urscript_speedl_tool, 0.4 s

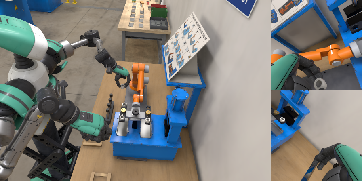R -108 531 375, 1 100 0, 99 -1 14, 37, tips 15 21 124, 24 73 125, 7 73 126, -10 40 66, -21 39 60. L -38 670 839, -1 100 0, -97 -1 -26, 17, tips 16 -31 124, 24 -64 125, 6 -62 124, -10 -43 56, -22 -42 51. Base. Camera 1005, 4 64 76, 100 -6 0

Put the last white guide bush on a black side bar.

speedl(in_tool([0.000, 0.000, 0.000, 0.00, 0.00, 0.00]), a=5) # right
rq_move(156) # right
set_thumb([0.000, 0.000, 0.000]) # right
set_index([0.000, 0.000, 0.000]) # right
set_middle([0.000, 0.000, 0.000]) # right
set_ring([0.000, 0.000, 0.000]) # right
set_little([0.000, 0.000, 0.000]) # right
speedl(in_tool([0.190, -0.108, -0.074, 0.00, 0.00, 0.00]), a=5) # left
rq_move(250) # left
set_thumb([0.000, 0.000, 0.000]) # left
set_index([0.000, 0.000, 0.000]) # left
set_middle([0.000, 0.000, 0.000]) # left
set_ring([0.000, 0.000, 0.000]) # left
set_little([0.000, 0.000, 0.000]) # left
set_base([0.000, 0.000, 0.000])
